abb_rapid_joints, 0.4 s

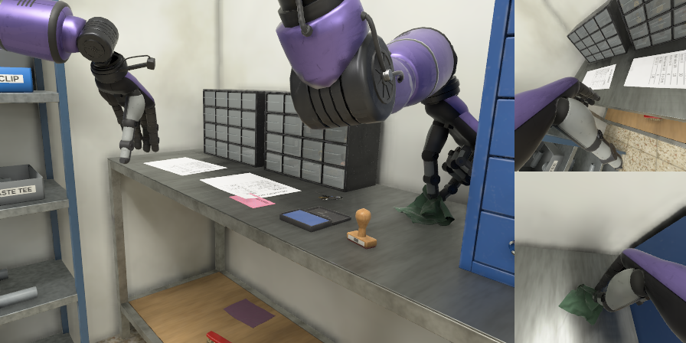R joints 19 22 25 76 -7 -88 51, 657 -851 947, -4 24 -97, 14 -96 -24, 0, tips 27 72 216, 29 96 218, 12 79 110, -17 75 98, -39 74 89. L joints 62 14 -91 88 25 -75 85, 765 -24 1009, 0 0 -100, -100 0 0, 168, tips 26 19 216, 37 -182 218, 7 -183 219, -22 -184 213, -49 -181 180. Torso joints 793. Camera -349 -502 1207, 97 11 -22, 11 -99 1
T_ROB_R: MoveAbsJ [19.5,22.2,24.6,76.1,-6.9,-88.4,51.5], vmax, fine, tool0;
T_ROB_R: g_MoveTo 0.0;
T_ROB_R: Set_thumb [26.7,71.6,215.6];
T_ROB_R: Set_index [28.5,96.3,217.6];
T_ROB_R: Set_middle [11.7,79.2,109.9];
T_ROB_R: Set_ring [-17.3,74.8,97.8];
T_ROB_R: Set_little [-38.5,73.7,89.1];
T_ROB_L: MoveAbsJ [62.4,13.6,-91.5,87.7,25.3,-74.9,84.6], vmax, fine, tool0;
T_ROB_L: g_MoveTo 168.0;
T_ROB_L: Set_thumb [26.4,18.6,216.2];
T_ROB_L: Set_index [36.8,-182.5,218.3];
T_ROB_L: Set_middle [7.0,-183.1,219.2];
T_ROB_L: Set_ring [-21.9,-183.9,212.8];
T_ROB_L: Set_little [-49.0,-180.9,180.0];
Set_torso [793.1];

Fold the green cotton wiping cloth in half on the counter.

T_ROB_R: MoveAbsJ [21.7,24.7,26.6,77.0,-2.5,-94.7,45.9], vmax, fine, tool0;
T_ROB_R: g_MoveTo 0.2;
T_ROB_R: Set_thumb [28.0,86.6,210.4];
T_ROB_R: Set_index [31.0,80.9,212.0];
T_ROB_R: Set_middle [11.6,79.3,110.0];
T_ROB_R: Set_ring [-17.5,74.5,97.7];
T_ROB_R: Set_little [-37.5,72.9,89.4];
T_ROB_L: MoveAbsJ [62.4,13.6,-91.5,87.7,25.2,-75.0,84.7], vmax, fine, tool0;
